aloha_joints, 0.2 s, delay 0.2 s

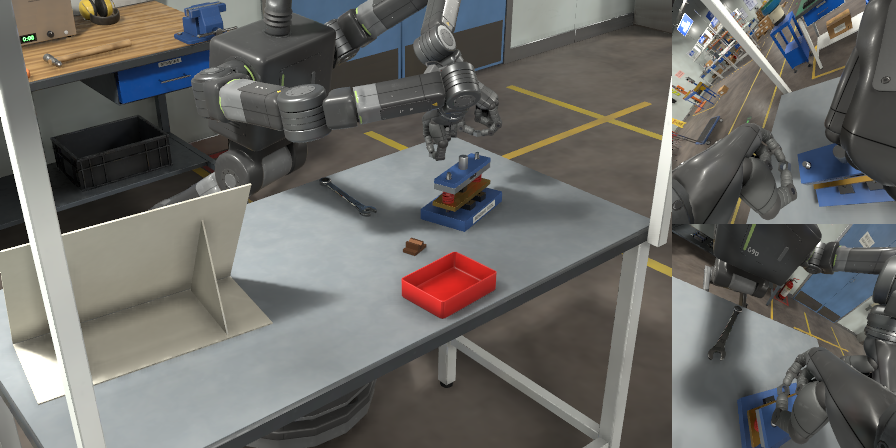R joints 107 17 -87 57 131 -101 -91, 528 -61 142, -1 1 -100, -75 66 1, 5, tips 18 32 106, 18 60 108, 6 45 63, -10 43 56, -22 42 51. L joints 137 20 -120 101 83 -72 97, 554 81 147, 0 0 -100, -95 -31 0, 5, tips 18 -32 107, 18 -60 108, 6 -45 63, -10 -43 56, -22 -41 51. Torso joints 179. Base. Camera 1408 -1533 909, -54 69 -47, 80 60 -4
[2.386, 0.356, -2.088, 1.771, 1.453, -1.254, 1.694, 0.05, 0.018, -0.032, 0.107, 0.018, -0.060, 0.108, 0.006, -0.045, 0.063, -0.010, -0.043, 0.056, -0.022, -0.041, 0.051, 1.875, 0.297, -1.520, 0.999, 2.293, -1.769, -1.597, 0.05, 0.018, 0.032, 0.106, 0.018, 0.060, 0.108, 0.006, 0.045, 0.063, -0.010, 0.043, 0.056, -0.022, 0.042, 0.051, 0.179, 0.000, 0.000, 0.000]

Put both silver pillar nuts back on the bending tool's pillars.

[2.369, 0.275, -2.088, 1.704, 1.490, -1.342, 1.836, 0.00, 0.019, -0.041, 0.103, 0.020, -0.050, 0.103, 0.006, -0.044, 0.063, -0.010, -0.043, 0.056, -0.021, -0.041, 0.051, 1.872, 0.148, -1.532, 0.727, 2.237, -1.938, -1.839, 0.00, 0.018, 0.040, 0.102, 0.020, 0.051, 0.103, 0.006, 0.045, 0.063, -0.010, 0.043, 0.056, -0.021, 0.041, 0.052, 0.179, 0.000, 0.000, 0.000]
